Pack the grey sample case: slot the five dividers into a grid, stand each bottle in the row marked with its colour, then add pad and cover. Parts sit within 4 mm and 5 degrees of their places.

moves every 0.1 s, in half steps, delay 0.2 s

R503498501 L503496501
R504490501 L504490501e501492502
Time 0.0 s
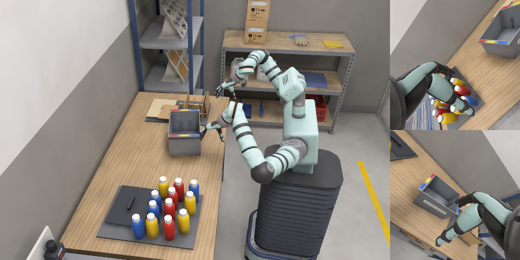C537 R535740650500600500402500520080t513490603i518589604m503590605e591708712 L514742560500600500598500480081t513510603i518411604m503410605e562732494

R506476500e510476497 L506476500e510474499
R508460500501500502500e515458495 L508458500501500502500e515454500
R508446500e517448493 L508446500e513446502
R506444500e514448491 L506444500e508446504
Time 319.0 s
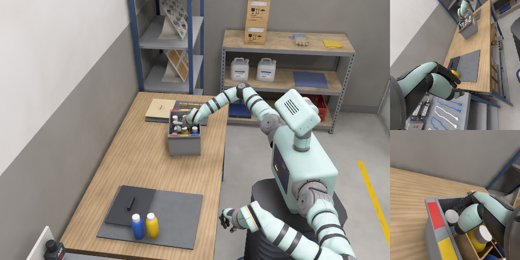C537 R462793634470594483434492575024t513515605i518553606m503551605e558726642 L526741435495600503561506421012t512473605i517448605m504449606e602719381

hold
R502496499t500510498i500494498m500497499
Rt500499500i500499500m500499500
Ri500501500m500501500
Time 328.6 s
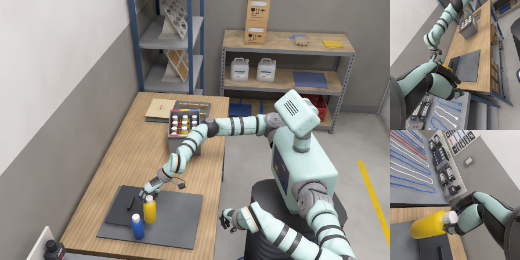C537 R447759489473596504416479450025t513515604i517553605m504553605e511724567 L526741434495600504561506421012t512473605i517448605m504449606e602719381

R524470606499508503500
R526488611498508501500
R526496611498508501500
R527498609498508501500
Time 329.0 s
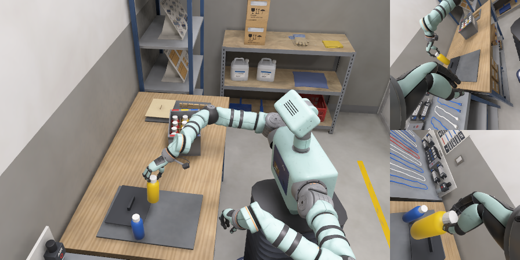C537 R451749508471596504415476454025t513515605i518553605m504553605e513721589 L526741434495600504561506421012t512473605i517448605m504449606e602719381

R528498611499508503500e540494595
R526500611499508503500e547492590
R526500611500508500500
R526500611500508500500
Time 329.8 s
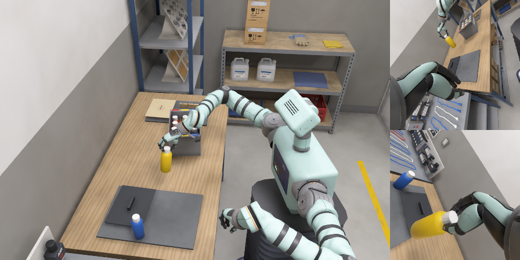C537 R462749555468595504411472464025t513515605i518553605m504553605e537719628 L525741434495600504561506421012t512473605i517448605m504449606e602719381

R527498609499508503500
R527498609499508503500
R527498607498508501500
R525496607498508501500
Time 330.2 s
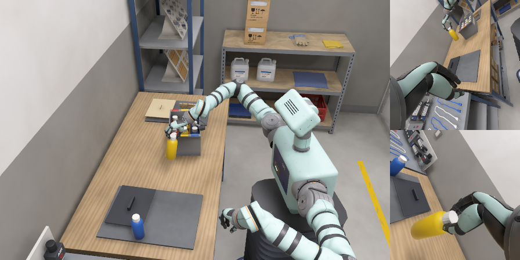C537 R467749579466594505410469469025t513515605i518553605m504553605e557715640 L526741434495600504561506421012t512473605i517448605m504449606e602719381

R525496609499508503500
R527498609499508503500
R529498606499508503500t502517496m500496499
R527496607499508503500
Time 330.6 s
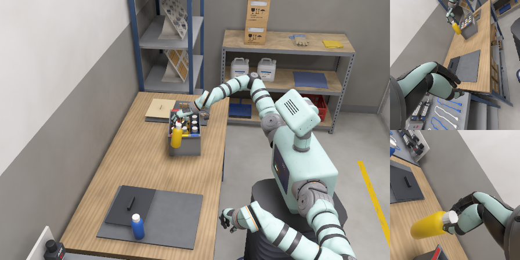C537 R473750603465593505409467475025t513515605i518553605m504553605e575708643 L526741434495600504561506421012t512473605i517448605m504449606e602719381

R526496605499508503500e549486497
R524496599501506502500
R520496580501506502500
R515496554
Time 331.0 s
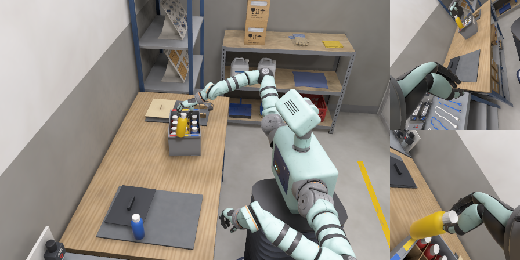C537 R478750626463593506409465480025t513515604i518554605m504553605e587704642 L526741434495600504561506421012t512473605i517448605m504449606e602719381

R508494527500502500500
R504494507
hold
hold
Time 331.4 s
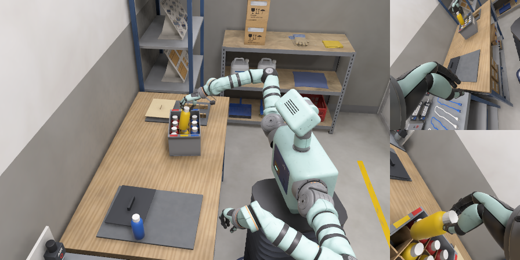C537 R480750636462592507408464483025t513515604i518554605m504553605e589704642 L526741435495600503561506421012t512473605i517448605m504449606e602719381

hold
hold
R503496497
R503496495
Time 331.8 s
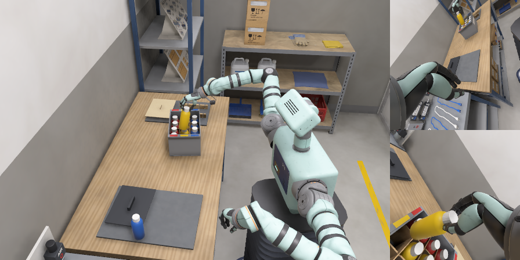C537 R480750636463593507408464483025t513515604i518554605m504553605e590704642 L526741435495600504561506421012t512473605i517448605m504449606e602719381

hold
hold
R504494499
hold
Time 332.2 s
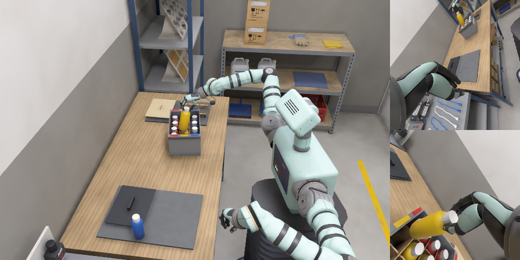C537 R480750636463593507408464483025t513515604i518554605m504553605e589704642 L526741435495600503561506421012t512473605i517448605m504449606e602719381

R502500499
R499508498499498496500
R499518498498498494500
R502528499499500496500
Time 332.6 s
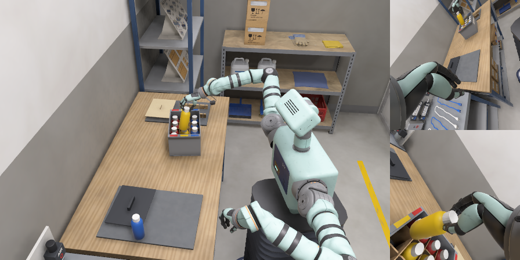C537 R480751636464593506408465482025t513515604i518554605m504553605e589704642 L526741435495600503561506421012t512473605i517448605m504449606e602719381

R503534497
R503534489
R504530486
R505526488
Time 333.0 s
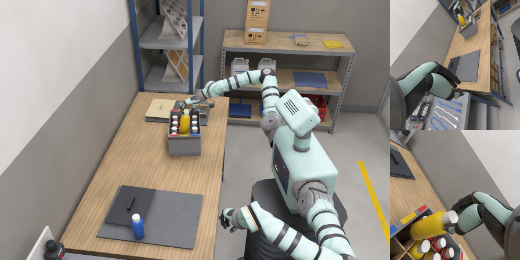C537 R480758635466594506407467483025t513515604i518554605m504553605e586705643 L526741435495600503561506421012t512473605i517448605m504449606e602719381

R504520492
R503512495
R508506498
R516502499
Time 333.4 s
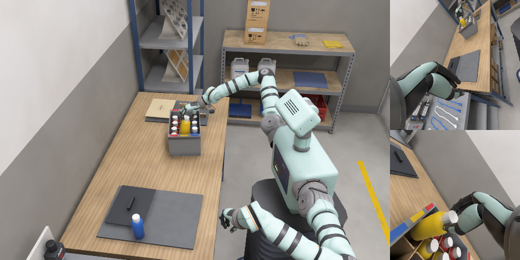C537 R480764633465594506407467482025t513515604i518554605m504553605e585705643 L526741435495600503561506421012t512473605i517448605m504449606e602719381

R516500499
R510504499
R499514498501500496500
R484524496505500490500
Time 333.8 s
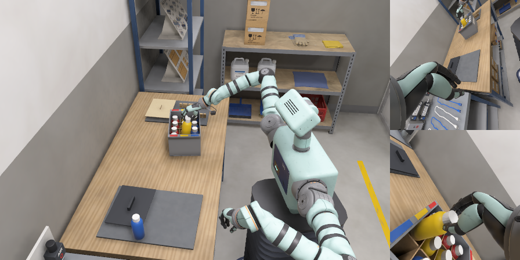C537 R482766633465594506407467482025t513516604i518554605m504553605e586705642 L526741435495600503561506421012t512473605i517448605m504449606e602719381

R476536497508500485500
R476546497507500483500
R482552495506500486500
R493554498506500492500
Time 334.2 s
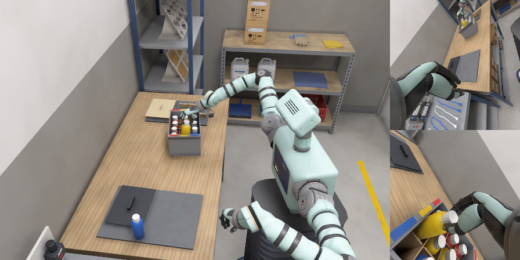C537 R478775633475596509404477481025t513515604i518554605m504553605e577709644 L525741435495600504561506421012t512473605i517448605m504449606e602719381

R499554498503500497500
R502550499
R504540499
R504528499
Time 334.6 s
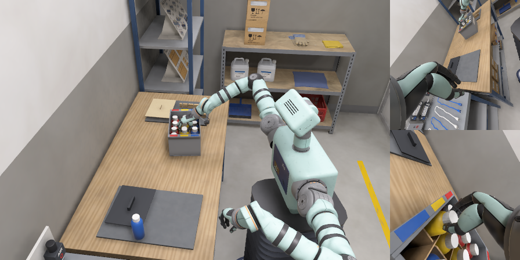C537 R476786632479597512404482481025t513516604i518554605m504553605e571714644 L526741435495600503561506421012t512473605i517448605m504449606e602719381

R501514497
R502502499
hold
hold
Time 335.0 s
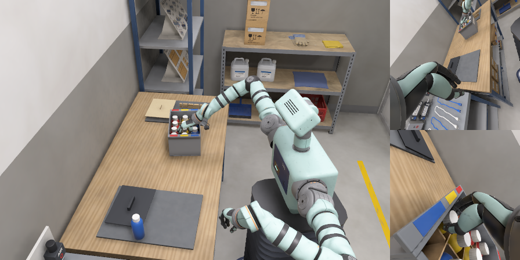C537 R476792632479597512404482481025t513516604i518554605m504553605e570716644 L526741435495600503561506421012t512473605i517448605m504449606e602719381

hold
Rt500516497
R502498499t500512498i499492498m500497499
Rt500504500i500497500m500499500
Rt501500500i500501500m500501500
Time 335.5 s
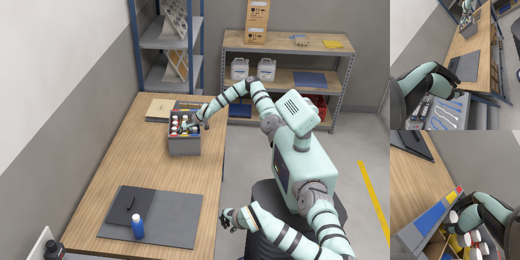C537 R476792633479597512404482481025t513516604i518554605m504553605e570716644 L526741434495600504561506421012t512473605i517448605m504449606e602719381

Rt500499500i500501500m500501500
Rt500498500i500502500m500502500
Rt500498500i500502500m500502500
Rt500497500i500503500m500503500
Rt500498500
Rt500502500i500504500m500506500
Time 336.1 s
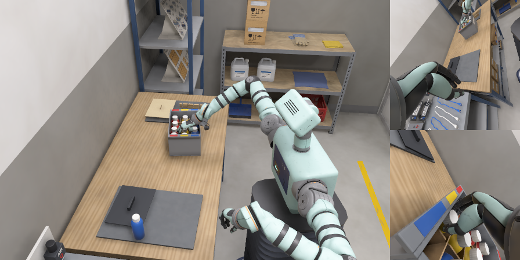C537 R476793633479597512404482481033t513512605i518558606m503557606e570716644 L526741435495600504561506421012t512473605i517448605m504449606e602719381

Rt500504500
Rt500504500
Rt500503500
hold
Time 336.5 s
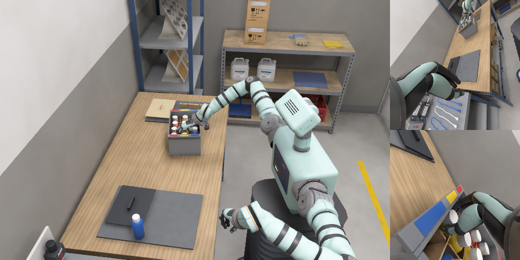C537 R476793633479597512404482481034t513515605i518561606m503562606e570716644 L526741434495600504561506421012t512473605i517448605m504449606e602719381

Rt500502500
hold
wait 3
R500496500t499502499
hold
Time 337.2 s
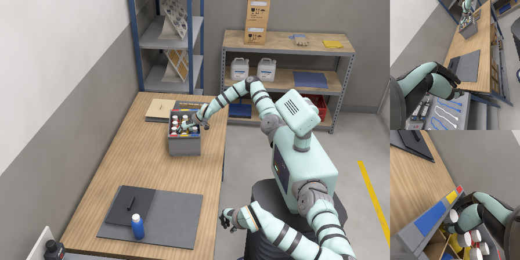C537 R476793633479597512404482481033t513516605i518562606m503562606e570716644 L526741434495600504561506421012t512473605i517448605m504449606e602719381

hold
hold
R502480499
R502458499t500500501
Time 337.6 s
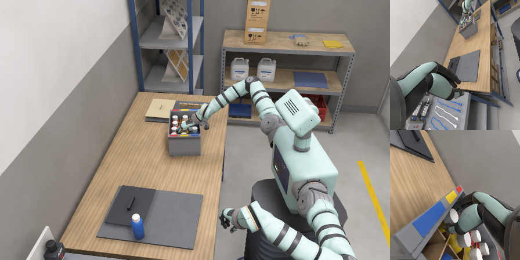C537 R476792633479597512404482481032t512517604i518562606m503562606e570716644 L526741435495600504561506421012t512473605i517448605m504449606e602719381

R503438501
R504426499t501500500
R504432499t501499500
R504446499
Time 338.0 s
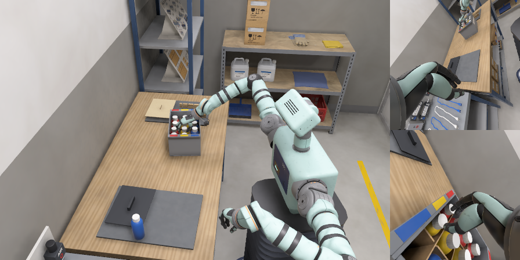C537 R476781633479597512404481481032t512517605i518562606m503562606e574712644 L526741435495600503561506421012t512473605i517448605m504449606e602719381

R502468499
hold
hold
hold
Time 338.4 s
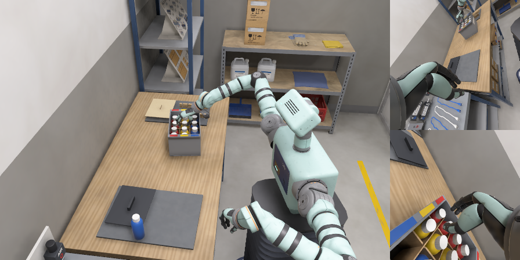C537 R476774633479597512404482481033t513516605i518562606m503562606e576710644 L526741434495600504561506421012t512473605i517448605m504449606e602719381

B500499499
B500494492
B500484479
B500472465
B500461452
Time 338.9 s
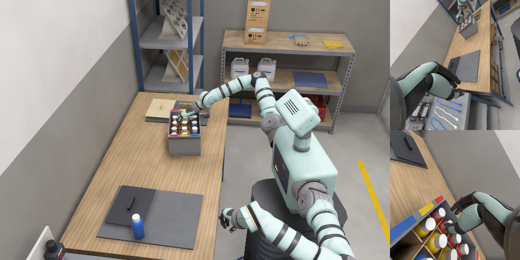C537 R478773636479597513403482482033t513516605i518562606m503562606e579710648 L524741436495600504559506420012t512473605i517448605m504449606e597719384

B499452441
B498447434
B498444430
B498443429
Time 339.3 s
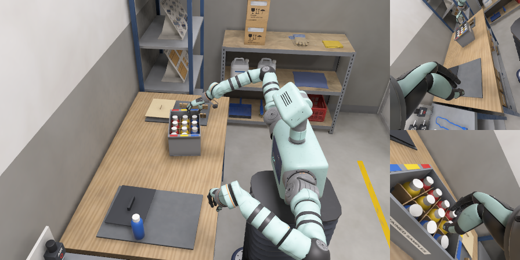C537 R497774673482597515402482498033t513516605i518562606m503562606e601710670 L511741470496600504546506411012t512473605i517448605m504449606e574719408

B498445431
B499451439
B499458448
B500467459
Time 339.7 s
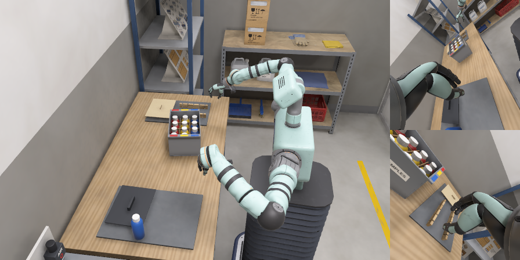C537 R536774722485597519404482520033t513516605i518562606m503562606e631710692 L503740520497600505524505403012t512473605i517448605m504449606e551719440

B500479473
B500491488
hold
hold
